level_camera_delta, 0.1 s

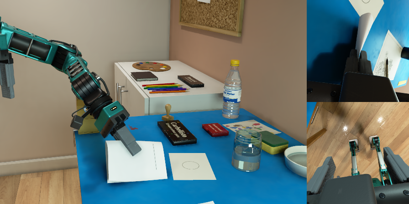R -332 188 626, 0 100 0, -50 0 -87, 94. L -45 359 752, 61 69 -38, 37 -68 -64, 6. Camera 415, 0 29 96, 100 -2 0

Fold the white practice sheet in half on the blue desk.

R500500500 L495514509504500502499
